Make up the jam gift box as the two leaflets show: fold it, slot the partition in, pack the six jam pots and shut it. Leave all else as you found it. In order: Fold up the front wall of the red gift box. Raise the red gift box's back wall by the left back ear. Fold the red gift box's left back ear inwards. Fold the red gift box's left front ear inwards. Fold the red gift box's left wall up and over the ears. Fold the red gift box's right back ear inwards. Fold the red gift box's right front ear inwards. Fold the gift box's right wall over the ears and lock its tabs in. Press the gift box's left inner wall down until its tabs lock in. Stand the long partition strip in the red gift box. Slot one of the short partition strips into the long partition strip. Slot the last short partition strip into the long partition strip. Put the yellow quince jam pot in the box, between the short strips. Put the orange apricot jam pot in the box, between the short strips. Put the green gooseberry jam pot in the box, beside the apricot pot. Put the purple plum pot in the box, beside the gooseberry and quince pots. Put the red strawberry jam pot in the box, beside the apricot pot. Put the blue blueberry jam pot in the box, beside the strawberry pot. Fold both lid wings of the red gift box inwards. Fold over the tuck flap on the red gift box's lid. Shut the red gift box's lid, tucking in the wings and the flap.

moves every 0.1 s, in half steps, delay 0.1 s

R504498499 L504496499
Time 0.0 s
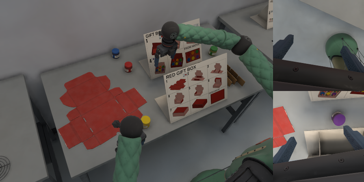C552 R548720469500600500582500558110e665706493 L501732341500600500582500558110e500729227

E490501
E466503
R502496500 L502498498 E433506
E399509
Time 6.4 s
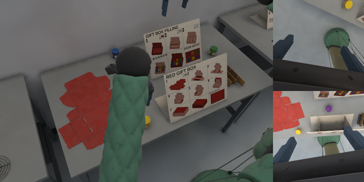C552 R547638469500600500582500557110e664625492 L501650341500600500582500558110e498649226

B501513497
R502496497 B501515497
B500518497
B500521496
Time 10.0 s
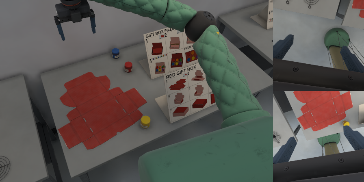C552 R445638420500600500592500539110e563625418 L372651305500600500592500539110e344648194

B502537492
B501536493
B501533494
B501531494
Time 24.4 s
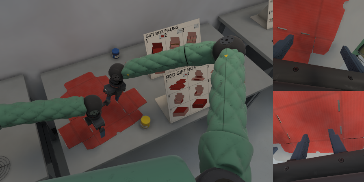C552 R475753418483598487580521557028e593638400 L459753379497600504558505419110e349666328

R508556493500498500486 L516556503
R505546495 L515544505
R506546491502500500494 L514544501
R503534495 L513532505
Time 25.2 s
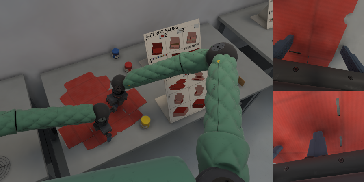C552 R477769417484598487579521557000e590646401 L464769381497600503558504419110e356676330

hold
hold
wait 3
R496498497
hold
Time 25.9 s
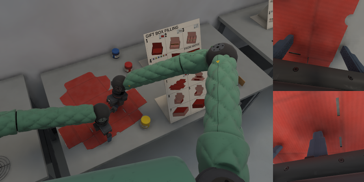C552 R477770417484598487579521557000e590646401 L464769381497600504558505419110e356676330

hold
R498496498
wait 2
R498502498
R498508498
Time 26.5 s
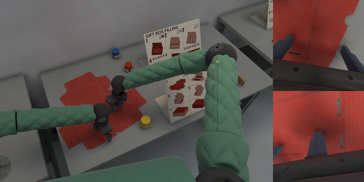C552 R477770417484598487579521557000e590646401 L464769381497600504558505419110e356676330

R500512498
R500512498
R500512498
R500512498
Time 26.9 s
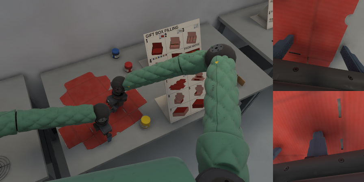C552 R477771417484598487579521557000e589647401 L464769381497600504558505419110e356676330

R500512498500500500500
hold
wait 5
L498498498
L498502498
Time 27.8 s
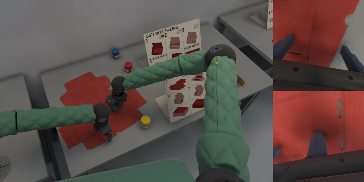C552 R477771417483598487579521557000e589648401 L464770381497600504558505419110e356676331

L498504500
L498504500
L498502500
L498502498
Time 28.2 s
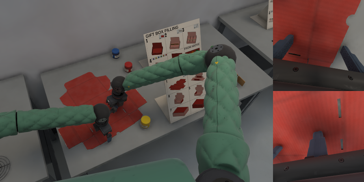C552 R477771417483598487579521558000e589648401 L464771381497600504558505419110e356677330

hold
L498500498
hold
L500500498
L498498498
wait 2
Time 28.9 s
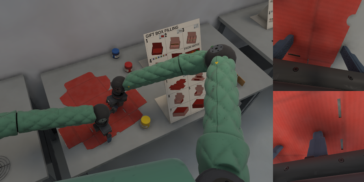C552 R477771417483598487579521558000e589648401 L464771381497600504558504419110e356677330

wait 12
L500500500
hold
L498498498
hold
hold
hold
hold
hold
L500498500
hold
L498498502
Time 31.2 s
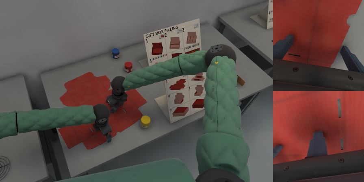C552 R477771417483598487579521558000e589648401 L464771382497600503558504419110e356677330

hold
L496498501
L496498501
L498498502
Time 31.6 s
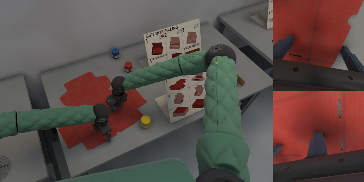C552 R477771417483598487579521558000e589648401 L463771382497600503558504419110e356677330

L498498502
L498498502
L495498503
hold
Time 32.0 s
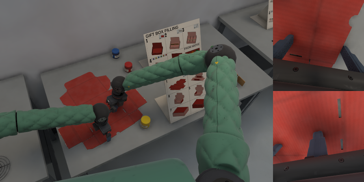C552 R477771417483598487579521557000e589648401 L463771383497600503558504419110e356677330

L498496500
hold
L498494500
L498494502
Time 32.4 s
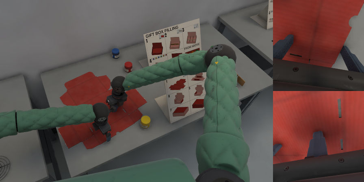C552 R477771417483598487579521557000e589648401 L463771383497600503558504419110e356677330

L498494502
L496494499
L498492498
R501514494 L498492500
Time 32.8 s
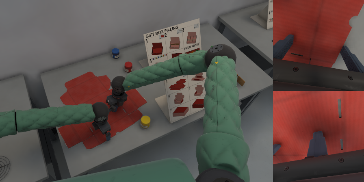C552 R477771417483598487579521557000e589648401 L463770383497600504558505419110e356676330

R501512494 L498490502
L496490501
L496490501
L495490503
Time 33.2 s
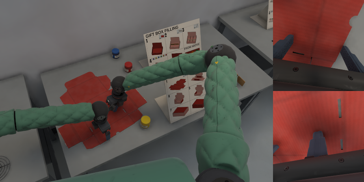C552 R477771417483598488579521558000e589648401 L462769384497600504558505419110e355675330

L495490503
L495490503
L497488504
L497488504
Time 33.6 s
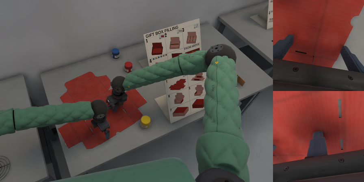C552 R477771417483598488579521558000e589648401 L461767385497600504558505419110e355674330

L495490503
L495492503
L496494501
L498496502
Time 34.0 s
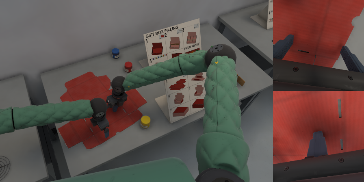C552 R477771417483598488579521558000e589648401 L461765386497600504558505419110e354674330

hold
L498498500
hold
hold
hold
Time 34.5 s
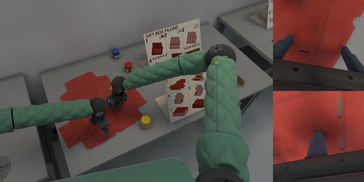C552 R477771417483598488579521558000e589648401 L460765386497600504558505419110e354673330

R501514494
R501518494
R501520494
R501522494
L498498500
hold
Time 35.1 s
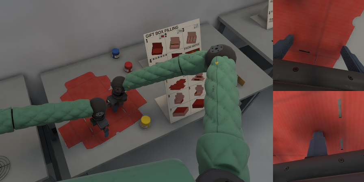C552 R477771417483598488579521558000e589648401 L460765386497600504558505419110e354674330

hold
hold
L504500491
L510504482
L512510480
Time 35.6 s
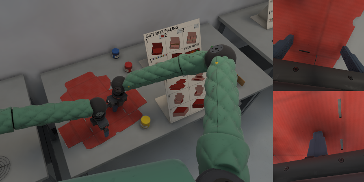C552 R477771417483598488579521558000e589648401 L461766385497600504558505419110e355674330

L510512484
L507514487
L506516489
L504510493
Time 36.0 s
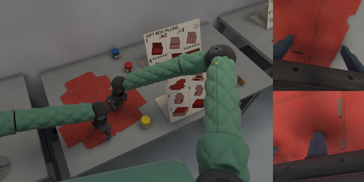C552 R477771417483598488579521558000e589648401 L463769382497600504558505419110e356677330

hold
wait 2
L498500498
hold
L500500498
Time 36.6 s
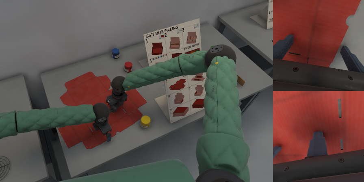C552 R477771417483598487579521558000e589648401 L464770382497600504558505419110e356678330

L500500500
L500502500
hold
L498500498
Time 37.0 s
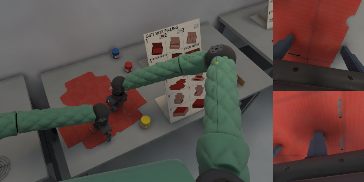C552 R477771417483598487579521558000e589648401 L464771382497600504558505419110e356678330

L498500498
hold
L500500498
hold
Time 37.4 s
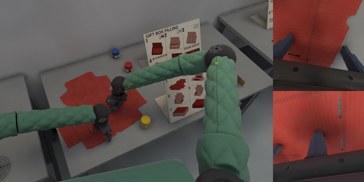C552 R477771417483598488579521558000e589648401 L464771382497600504558505419110e356678330

L498500500
L498498500
hold
hold
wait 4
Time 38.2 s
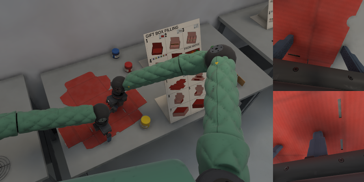C552 R477771417483598487579521558000e589648401 L464771382497600504558505419110e356678330

hold
L498498500
hold
L498498502
hold
L498498500
L498498500
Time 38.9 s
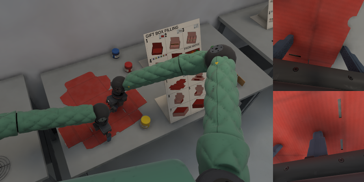C552 R477771417483598487579521558000e589648401 L463771383497600504558505419110e356678330

hold
L498498500
L498498500
L496498501
hold
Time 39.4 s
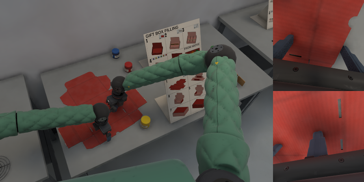C552 R477771417483598487579521558000e589648401 L463771383497600504558505419110e356678330

L498498498
hold
hold
hold
hold
hold
L498498500
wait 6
L498498502
L496498501
hold
hold
hold
L495498503
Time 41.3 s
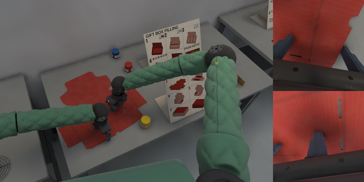C552 R477771417483598488579521558000e589648401 L463771383497600503558504419110e356678330

hold
hold
R501524494
hold
hold
L497498504
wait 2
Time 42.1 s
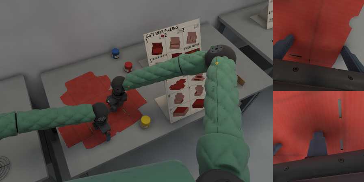C552 R477771417483598488579521557000e589648401 L463771383498600503558504418110e356678330

hold
hold
L495498505502498500500
L494498507
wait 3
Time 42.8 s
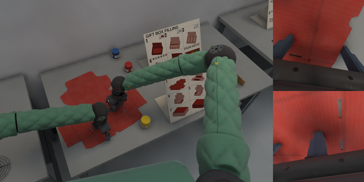C552 R477771418483598488579521557000e589648401 L462771383498600502558503418110e356678330

hold
L495496503
hold
L497494504
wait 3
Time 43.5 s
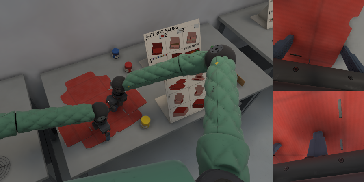C552 R477771418483598488579521557000e589648401 L462771383497600503558504419110e356678330

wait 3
L497494505
hold
L497494504
hold
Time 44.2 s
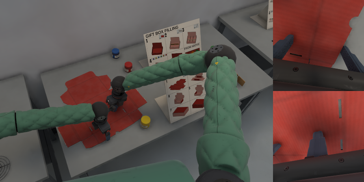C552 R477771418483598488579521557000e589648401 L462771384497600503558504419110e356678330

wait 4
L499494504
hold
L497492504
hold
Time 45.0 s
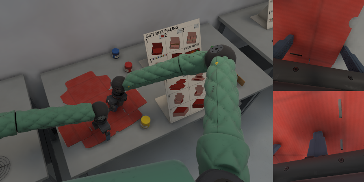C552 R477771418483598488579521557000e589648401 L463770384497600503558504419110e356677330

L498496500
hold
R504522493
hold
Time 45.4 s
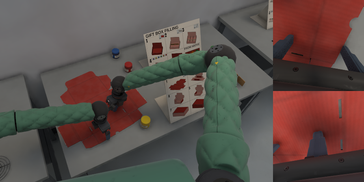C552 R477771418483598488579521557000e589648401 L462770384497600503558504419110e356677330

hold
R502526492
R502530492
R502534492
R504536493 L498498500
hold
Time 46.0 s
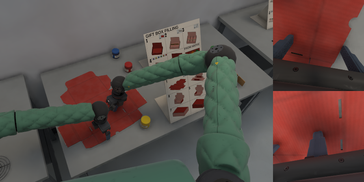C552 R477771418483598488579521557000e589648401 L462769384497600504558505419110e356677330

R504538493
hold
hold
L502498498
L507498497498502500500
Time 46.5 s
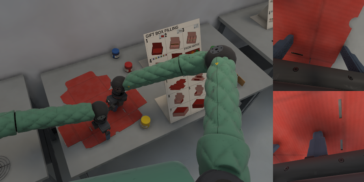C552 R477771418483598488579521557000e589649401 L462769384497600504558504419110e356677330

L509500498498504500500
L509502498500504498500
L506502499
L504502501
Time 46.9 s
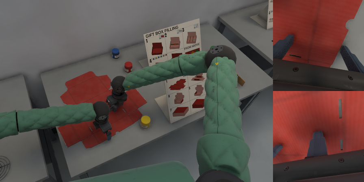C552 R477771418483598487579521557000e589649401 L464770384498600503557504418110e357678330

hold
hold
L500498500
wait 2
L498498498
L498500498
hold
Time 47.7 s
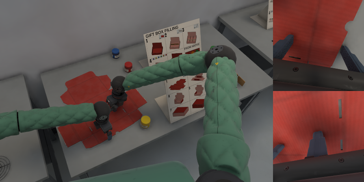C552 R477771418483598487579521557000e589649401 L465770384498600503557504418110e357678331

L500500500
L500500500
hold
L500502498
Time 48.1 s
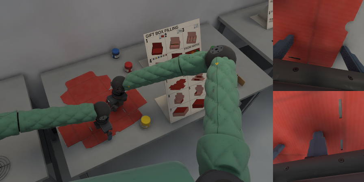C552 R477771418483598487579521557000e589649401 L465771384498600503557504418110e358679331

hold
hold
L498500500
hold
L498498498
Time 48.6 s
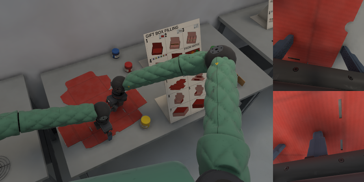C552 R477771418483598487579521557000e589649401 L465771384498600503557503418110e358679331

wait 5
L498498500
hold
L496498501
hold
hold
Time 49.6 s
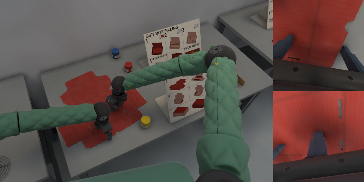C552 R477771418483598487579521557000e589649401 L464771384498600503557504418110e357679330

L498500500
hold
L498498502
hold
L498498502
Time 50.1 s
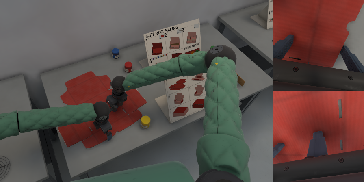C552 R477771418483598487579521557000e589649401 L464771385498600503557504418110e357679330

hold
L498498502500500500500
L498498498
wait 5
L498498502
L497498504
L497498505
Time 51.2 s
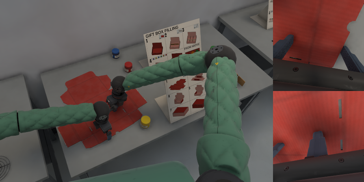C552 R477771418483598488579521557000e589649401 L464771385498600503556503418110e357679330

hold
L495498505
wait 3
L497498505
hold
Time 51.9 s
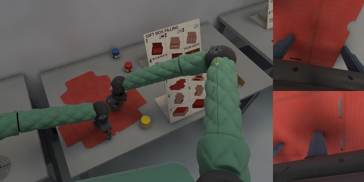C552 R477771418483598488579521557000e589649401 L464771385499600502556502417110e357679330

hold
L495498505
L493498505
hold
L493498505
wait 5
L492498507
hold
hold
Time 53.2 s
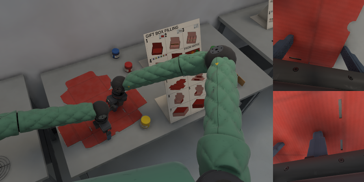C552 R477771418483598488579521557000e589649401 L464772385499600502556502417110e357679330

hold
hold
hold
hold
hold
hold
hold
L494498507
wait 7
L494496507
hold
hold
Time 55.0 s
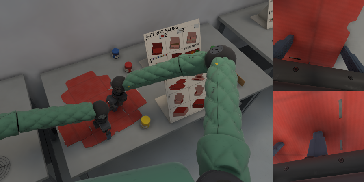C552 R476771418483598488579521557000e589649401 L463771385499600502556502417110e357679330

L494496507
hold
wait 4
L494496507
L494494507
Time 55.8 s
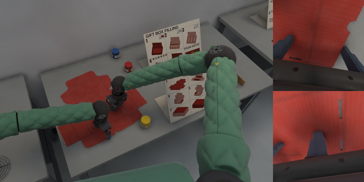C552 R476771418483598488579521557000e589649401 L463771385499600502556502417110e357679330

hold
hold
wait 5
L494496507
L494494507
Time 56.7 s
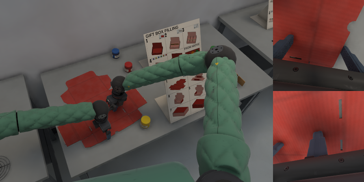C552 R476771418483598488579521557000e589649401 L463771385499600502556502417110e357679330

hold
hold
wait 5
L494496507
L494494507
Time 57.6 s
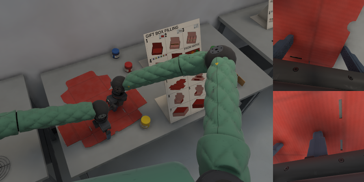C552 R476771418483598488579521557000e589649401 L463771385499600502556502417110e357678330

hold
hold
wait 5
L496494507
hold
